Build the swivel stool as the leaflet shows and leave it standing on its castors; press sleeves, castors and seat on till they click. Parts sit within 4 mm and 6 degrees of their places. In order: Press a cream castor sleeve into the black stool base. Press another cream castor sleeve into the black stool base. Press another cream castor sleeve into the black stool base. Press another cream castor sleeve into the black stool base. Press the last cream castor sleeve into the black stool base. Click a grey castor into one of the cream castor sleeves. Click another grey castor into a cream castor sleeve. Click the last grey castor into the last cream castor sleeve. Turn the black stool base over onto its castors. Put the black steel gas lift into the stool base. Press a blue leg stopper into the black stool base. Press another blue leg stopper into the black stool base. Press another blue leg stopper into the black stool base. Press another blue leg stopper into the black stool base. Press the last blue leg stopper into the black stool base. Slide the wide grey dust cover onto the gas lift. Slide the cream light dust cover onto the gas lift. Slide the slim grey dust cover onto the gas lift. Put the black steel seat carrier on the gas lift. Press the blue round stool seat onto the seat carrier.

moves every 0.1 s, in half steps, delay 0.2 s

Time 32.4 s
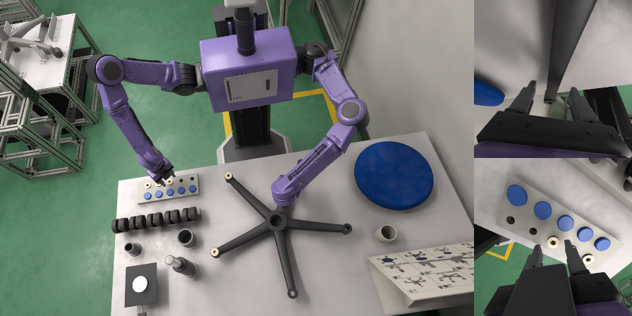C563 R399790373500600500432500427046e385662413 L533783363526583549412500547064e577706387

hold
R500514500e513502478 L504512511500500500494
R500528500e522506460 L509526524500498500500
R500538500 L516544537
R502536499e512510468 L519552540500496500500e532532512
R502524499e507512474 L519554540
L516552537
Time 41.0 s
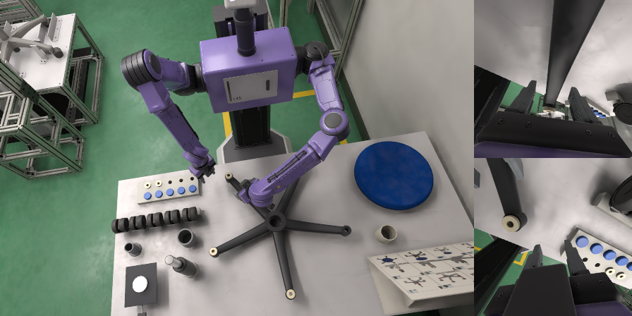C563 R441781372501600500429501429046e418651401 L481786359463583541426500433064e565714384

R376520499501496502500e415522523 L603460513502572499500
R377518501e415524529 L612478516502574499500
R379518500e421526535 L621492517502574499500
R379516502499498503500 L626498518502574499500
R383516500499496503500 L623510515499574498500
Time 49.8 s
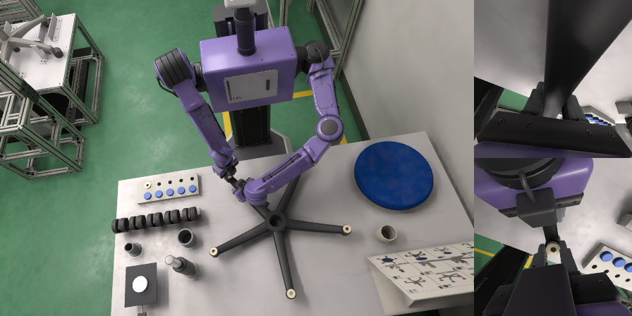C563 R467783372500600500428501430028e444651399 L475798364462583541428500431036e562725386

L500502500
R500498500
R500496500 L500500500500500500528
R491480499
R478462499 L502498499
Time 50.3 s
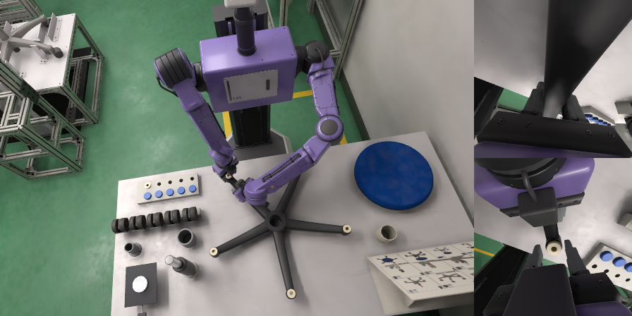C563 R467782373500600500428501430046e444651399 L475798364462583541428500431042e562725386

R437466498 L510480492
R397486499500498500500 L519460482e519484499
R364506497 L529436470498502501500e525472497
R354518496500496500500 L541422466500506500500e530466500
R349520496 L554414472500522500500
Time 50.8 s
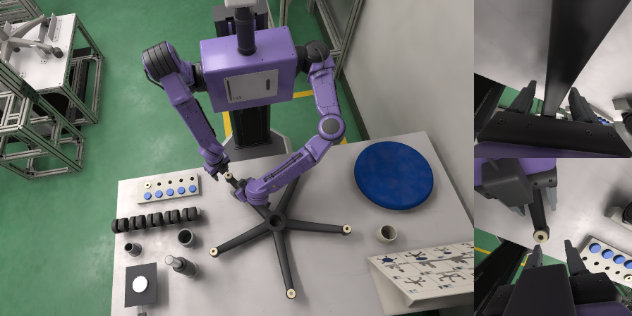C563 R456778372501600500428501430046e436648402 L476794362462583540428500431064e563724386

R350522498 L571418485500540500500
R353520501499498503500 L583430499500556500500
R359520499 L588444508502564499500
R365518498501496504500 L587462511502564499500
R371518498 L583476512502558499500
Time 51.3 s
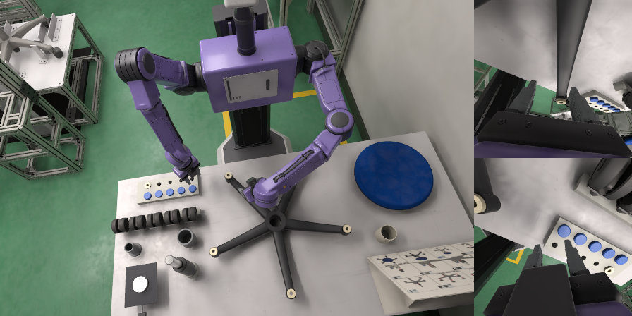C563 R426782371501600500430501429046e416650403 L489778358471583547414499448064e568716385

R373518498501496502500 L587490511502556499500e518494504
R375518497 L592498513502556499500e523498504
R377516496499498503500 L591502511502554499500e529500509
R378516498e427534533 L587504511502550499500e526498507
R380516497499498503500e436534530 L586512509502554499500e524502508
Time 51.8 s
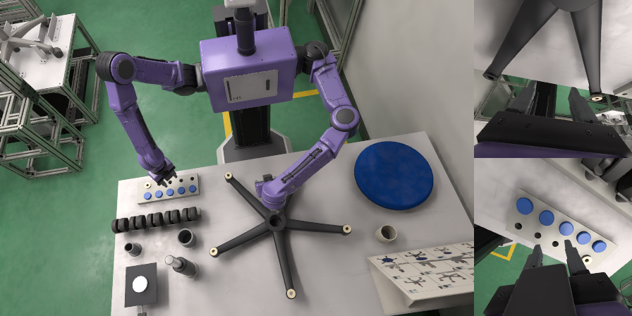C563 R400786371501600500432501427046e398655407 L507774361492583555401500487064e572713386

R387516499e451532522 L591524509501560497500e524508508
R408512498501498502500e473522508 L588536508499566498500
R431508498e489514498 L584544508499564498500
R459504498e498506494 L568540505502554499500
L550532503502540499500
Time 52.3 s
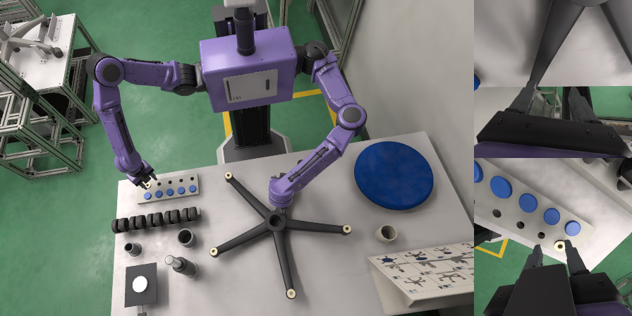C563 R378789370501600500432501426046e385661413 L525778362515583553404500527064e577713387

L528518500502524499500
hold
hold
hold
hold
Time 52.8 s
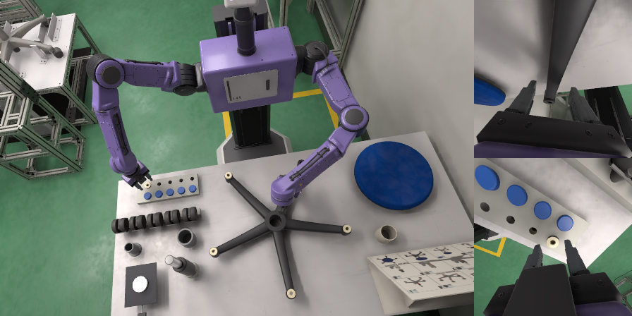C563 R374789370500600501433500426046e385662412 L533783363527583549412500548064e580717389

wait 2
R500514500 L504514511498500501494
R500528500 L510528522498498501500
R503538501 L517544534
R502536499 L518552538500496500500
R501526502 L520556537
L518554536
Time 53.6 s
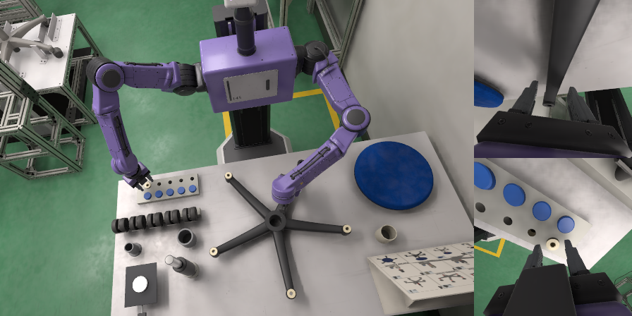C563 R374793370500600501433500426046e384665410 L534786365527583549412500548058e583719390

R500504500 L515544529
L511534524
L507520512
hold
L501504502
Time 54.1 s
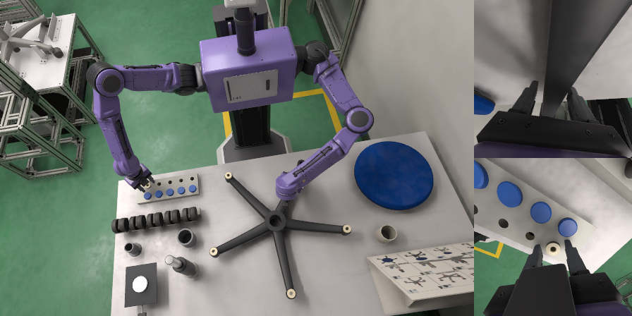C563 R374796370500600501432500426046e384667408 L538796372526583549411500547058e587725393

hold
R500500500500500500460 L500500500500500500460
R500498500500500500460 L500500500500500500460
R500500500500500500463 L500498500500500500460
hold
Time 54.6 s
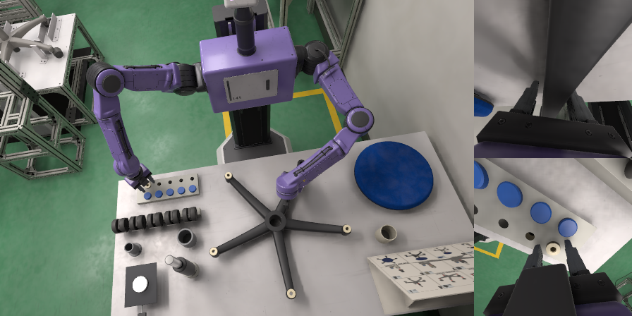C563 R374796370500600501432500426037e384667408 L538798373526583549411500547040e588726394

hold
hold
R500478500 L476500511500486500500e493508498
R503456501 L450500521500472500500e491510499
R513434500 L425500528500458500500e483512495
R530428502e541444525 L416500527500452500500e478510493
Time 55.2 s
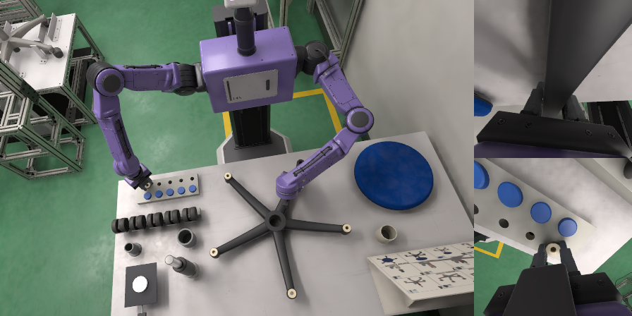C563 R374795370500600501433500426028e384666408 L536798374525583550410500544036e587726394

R560426501e561438520 L401500521500446500500e473510491
R588428502e572434516 L389500517500440500500e469514490
R612436504 L377500507500434500500e462514489
R623448504 L371500498501434502500e458518490
R630466505 L371500486501432502500e453516488
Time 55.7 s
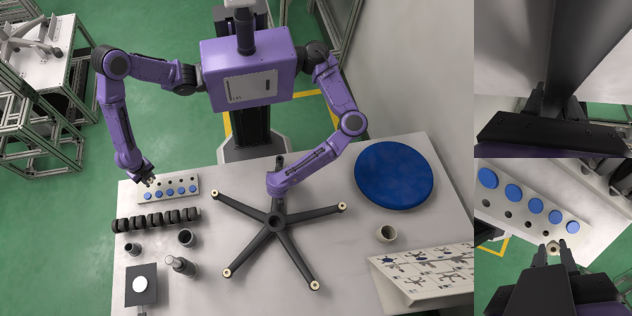C563 R384780370499600500432500426028e393655413 L517798378505583556400501508036e583728392

R634480504499502498500 L371500473499432503500e452518490
R638492505499504498500 L377500460499434503500e447514490
R640498504 L384500451498436501500e445512490
R641500506501504497500 L398500450498444501500
R639500506501504497500 L416500450498450501500
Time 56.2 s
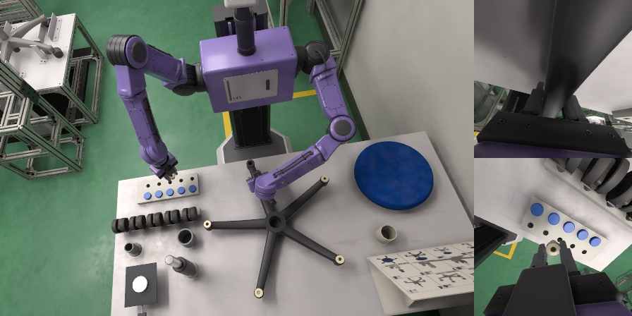C563 R411774371499600500431499427028e410646413 L491798374478583552408501460036e573732390

R639500506 L435500456499460503500
R640500504499504498500 L452500462499470503500
R640500504 L470500477499482503500
R640500504501504497500 L485500488498492501500
R634498504
